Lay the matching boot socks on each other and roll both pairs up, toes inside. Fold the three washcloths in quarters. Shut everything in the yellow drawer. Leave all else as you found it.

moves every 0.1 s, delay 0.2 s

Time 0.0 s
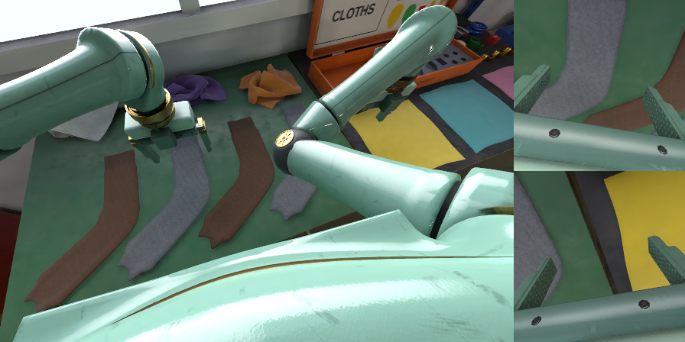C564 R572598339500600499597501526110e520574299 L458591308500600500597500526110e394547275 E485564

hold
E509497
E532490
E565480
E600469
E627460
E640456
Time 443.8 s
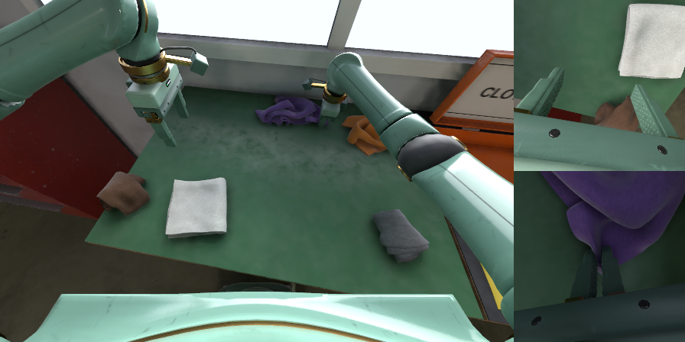C557 R559615379504598518524482595008e579563301 L456574328500600500491500400081e395537293 E500557

hold
R501502500
hold
hold
R500502500
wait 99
R500494498
R499485495
R499474492
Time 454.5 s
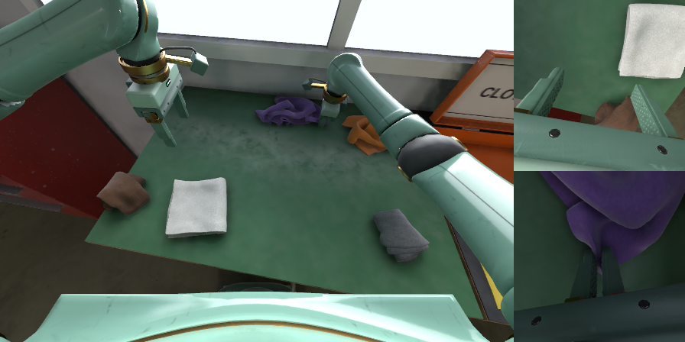C557 R559615380505598518524481595008e579564300 L456574328500600500491500400081e395537293 E500557

R497467488500500500495
R496465484
R495467482
R495469480
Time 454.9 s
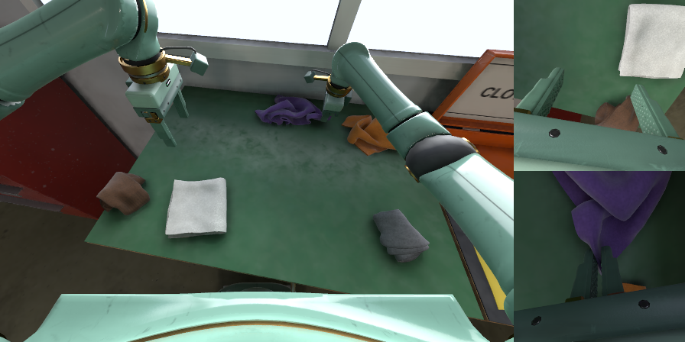C557 R559606376505598518524481595007e583563299 L456574328500600500491500400081e395537293 E500557

R495469479
R496468478
R495468478
R494467478
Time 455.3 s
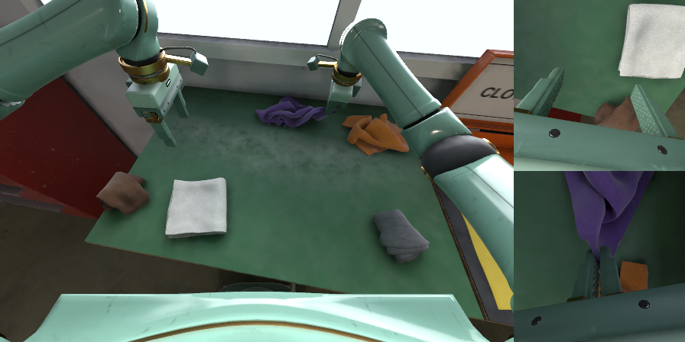C557 R557593368505598519524481595005e589561298 L456574328500600500491500400081e395537293 E500557

R494467478
R494469478
R493470476
R493471475e517466499
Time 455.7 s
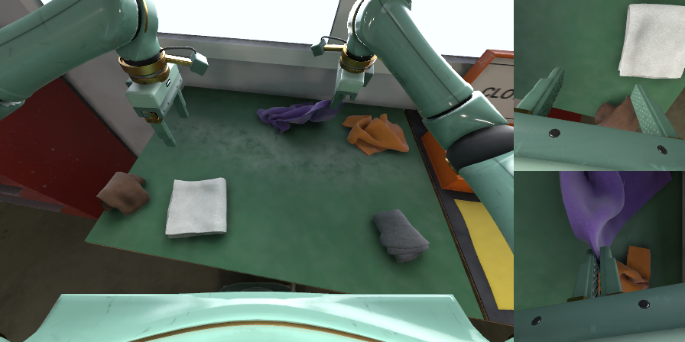C557 R554580359505598519524480595005e595554298 L456574328500600500491500400081e395537293 E500557

R493471474
R494472473498499500500
R493473473
R493473474e509467495
